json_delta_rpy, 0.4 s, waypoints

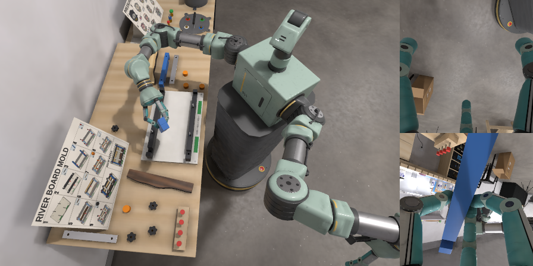R 484 -104 271, 5 88 -47, -97 16 20, 16, tips 0 -28 146, 13 5 141, 3 6 143. L 186 580 312, 0 0 -100, 0 -100 0, 142, tips 0 82 147, 71 -41 147, -71 -41 147. Base. Camera 564 320 1002, -22 -37 -90, -84 54 -1

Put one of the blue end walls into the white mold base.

{"right": {"position": {"x": -22.0, "y": 51.9, "z": 20.1}, "rotation": {"roll": 15.1, "pitch": -0.8, "yaw": 0.6}, "grip": 0.13, "thumb": {"thumb_x": 1.0, "thumb_y": 32.0, "thumb_z": -17.0}, "index": {"index_x": -24.7, "index_y": -12.5, "index_z": -18.5}, "middle": {"middle_x": 22.8, "middle_y": -28.2, "middle_z": -31.5}}, "left": {"position": {"x": -0.3, "y": 0.1, "z": -0.1}, "rotation": {"roll": 0.0, "pitch": -0.1, "yaw": 0.0}}}
